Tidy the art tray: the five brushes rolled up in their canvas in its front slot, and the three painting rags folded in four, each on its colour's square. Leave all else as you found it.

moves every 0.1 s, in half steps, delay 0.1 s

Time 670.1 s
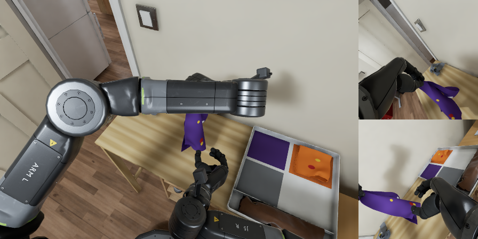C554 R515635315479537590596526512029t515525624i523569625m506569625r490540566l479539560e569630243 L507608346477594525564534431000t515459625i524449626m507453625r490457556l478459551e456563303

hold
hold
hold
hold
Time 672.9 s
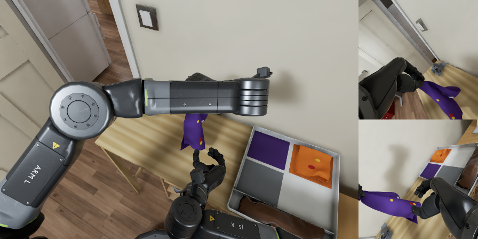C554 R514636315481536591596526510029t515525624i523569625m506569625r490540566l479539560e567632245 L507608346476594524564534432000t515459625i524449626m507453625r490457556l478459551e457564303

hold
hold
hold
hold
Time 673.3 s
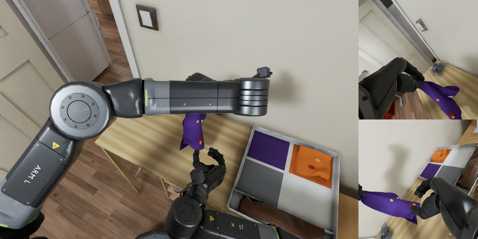C554 R514636315481536591596526510029t515525624i523569625m506569625r490540566l479539560e567632245 L507608346476594524564534432000t515459625i524449626m507453625r490457556l478459551e457564303

hold
hold
hold
hold
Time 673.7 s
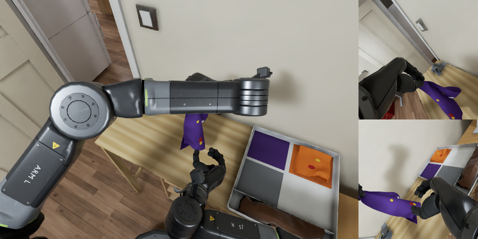C554 R514636315481536591596526510029t515525624i523569625m506569625r490540566l479539560e567632245 L507608346476594524564534432000t515459625i524449626m507453625r490457556l478459551e457564303

L496498499499508498500
L496498501499518498500e475494520
L494498502497526499500e461500533
L494500500497532497500
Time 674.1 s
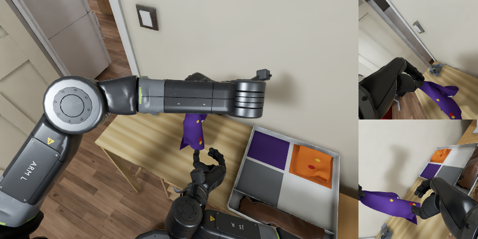C554 R514636315480536591596526510029t515525624i523569625m506569625r490540566l479539560e567632245 L507608346479594526558534426000t515459625i524449626m507453625r490457556l478459551e454563305

L494500502497534497500e453498534
L494498502497534497500
R497498499 L496498501497534497500
L496498501497534497500
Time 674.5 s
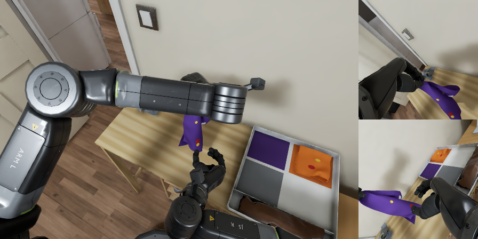C554 R513636315480536591596526510029t515525624i523569625m506569625r490540566l479539560e567632245 L507608347487595528538531413000t515459625i524449626m507453625r490457556l478459551e444562312

L496498499497534497500
L494498500499534496500
L494498502499536496500
L496498501497536497500
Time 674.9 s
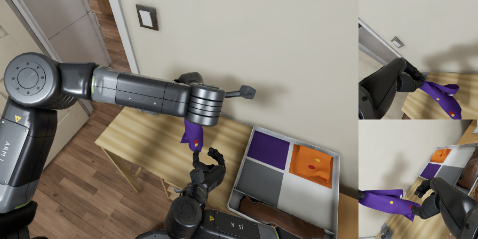C554 R513636315480536591596526510029t515525624i523569625m506569625r490540566l479539560e567632245 L506609347497596529515529405000t515459625i524449626m507453625r490457556l478459551e434560316

L496498501497534497500
L496500501497534497500
L496500501497534497500
L494498502497534497500
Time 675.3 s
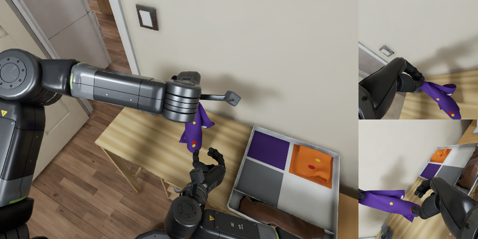C554 R513636315480536591596526510029t515525624i523569625m506569625r490540566l479539560e567632245 L507609348506596526490526404000t515459625i524449626m507453625r490457556l478459551e424561321

L495498504497534497500
L497498503497534497500
L496500501497534497500
L496500501497536497500
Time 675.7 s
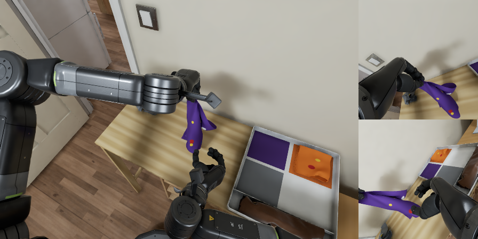C554 R513636315481536591596526510029t515525624i523569625m506569625r490540566l479539560e567632245 L506609349513597521467525409000t515459625i524449626m507453625r490457556l478459551e413565324

L496498501497534499500
L496498501497534499500
L498498501496534499500
L498498501494534500500
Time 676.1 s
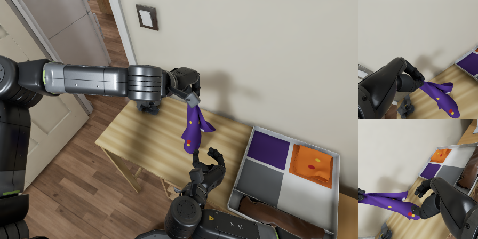C554 R513636315481536591596526510029t515525624i523569625m506569625r490540566l479539560e567632245 L506609349519597515444523420000t515459625i524449626m507453625r490457556l478459551e404570327

L498498501494534502500e476514504
L498496501496534501500
L497496499496536499500
L496498501496534499500
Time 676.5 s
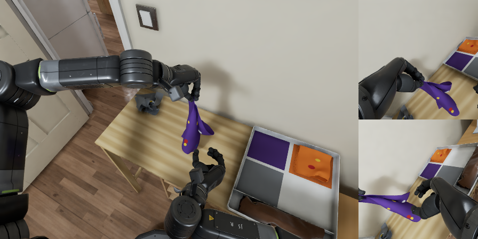C554 R513636315481536591596526510029t515525624i523569625m506569625r490540566l479539560e567632245 L506609349520598506426519436000t515459625i524449626m507453625r490457556l478459551e399573328

L498498501496534501500
L498498501496534501500
L500496500496534501500
L500498500496536501500
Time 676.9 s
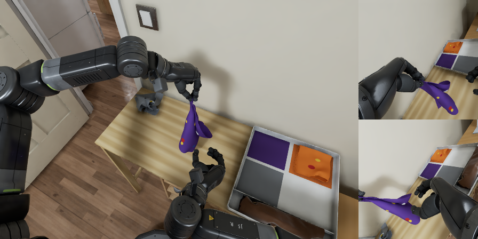C554 R513636315481536591596526510029t515525624i523569625m506569625r490540566l479539560e567632245 L505609350520598498412517457000t515459625i524449626m507452625r490457556l478459551e397579330

L500498500496536501500
L500498500496534501500e517522507
L500498500496534499500
L500498500494536500500
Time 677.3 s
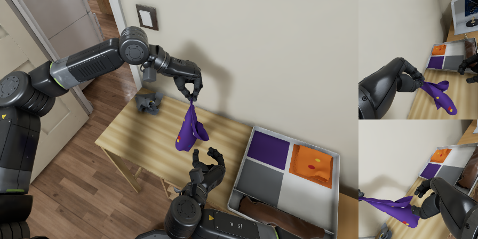C554 R513636315481536591596526510029t515525624i523569625m506569625r490540566l479539560e567632245 L505609350518598490403515480000t515459625i524449626m507452625r490457556l478459551e400584332

L500500500494534502500
L500498500496534501500
L500498500496534501500e538506499
L499500498496534501500
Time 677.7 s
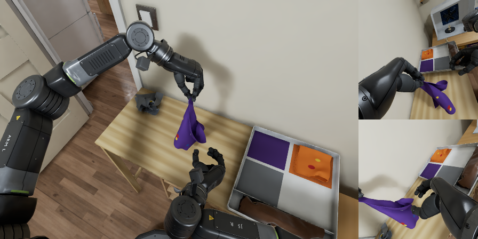C554 R513636315481536591596526510029t515525624i523569625m506569625r490540566l479539560e567632245 L505609350513597482401514505000t514459625i524450626m507452625r490457556l478459551e407589333

L499498498498532501500
L499500498496528501500
L500496500496522501500
L500496500498516501500
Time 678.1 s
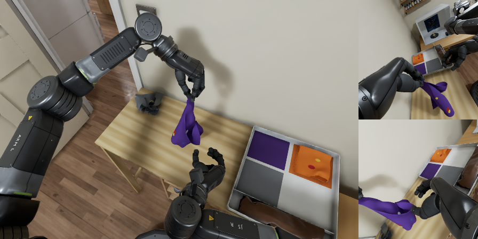C554 R513636315481536591596526510029t515525624i523569625m506569625r490540566l479539560e567631244 L505609350508597476405514527000t514459625i524450626m507452625r490457556l478459551e416589333

hold
L499498496
hold
hold
